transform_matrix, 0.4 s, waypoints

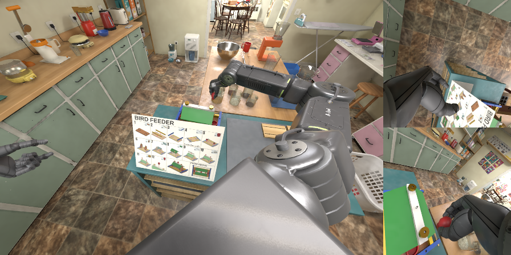R 516 -471 243, 0 0 -100, 97 -26 0, 22, tips 13 22 104, 17 56 105, 3 57 106, -11 51 102, -24 52 91. L 505 201 355, 22 -89 -40, 2 -41 91, 25, tips 13 -13 105, 13 -66 106, 6 -37 62, -8 -34 56, -18 -33 50. Base. Head -35 52. Camera 116 -44 686, 50 -35 -79, -57 -82 0
right matrix: 0.257 0.966 -0.004 0.516 0.966 -0.257 0.001 -0.471 0.000 -0.004 -1.000 0.243; gripper: 0.022; thumb: 0.013 0.022 0.104; index: 0.017 0.056 0.105; middle: 0.003 0.057 0.106; ring: -0.011 0.051 0.102; little: -0.024 0.052 0.091
left matrix: 0.975 0.017 0.220 0.505 0.208 -0.406 -0.890 0.201 0.074 0.914 -0.400 0.355; gripper: 0.025; thumb: 0.013 -0.013 0.105; index: 0.013 -0.066 0.106; middle: 0.006 -0.037 0.062; ring: -0.008 -0.034 0.056; little: -0.018 -0.033 0.050
base: 0.000 0.000 0.000
head: -0.611 0.906

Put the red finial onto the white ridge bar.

right matrix: 0.150 0.989 -0.005 0.521 0.989 -0.150 0.000 -0.464 -0.001 -0.005 -1.000 0.242; gripper: 0.007; thumb: 0.012 0.031 0.102; index: 0.017 0.051 0.104; middle: 0.003 0.051 0.103; little: -0.023 0.053 0.091
left matrix: 0.975 0.017 0.220 0.505 0.208 -0.406 -0.890 0.201 0.074 0.914 -0.399 0.355; middle: 0.005 -0.037 0.062; ring: -0.008 -0.034 0.055
head: -0.608 0.907
